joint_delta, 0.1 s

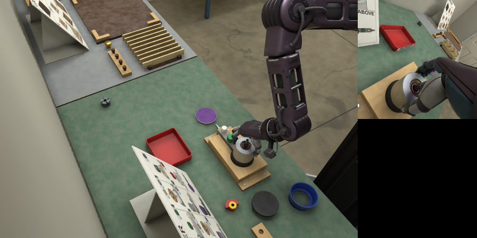R joints 105 21 -146 111 72 -73 165, 447 -191 99, 0 0 -100, 31 -95 0, 59, tips 13 3 105, 20 73 106, 6 74 106, -8 34 55, -18 32 50. Torso joints 798. Base. Camera 873 152 861, -31 -54 -78, -87 50 0

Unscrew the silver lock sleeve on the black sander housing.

R500500500500500500500484t501514500i499496500m500495499r500500500l500500500 B500500500
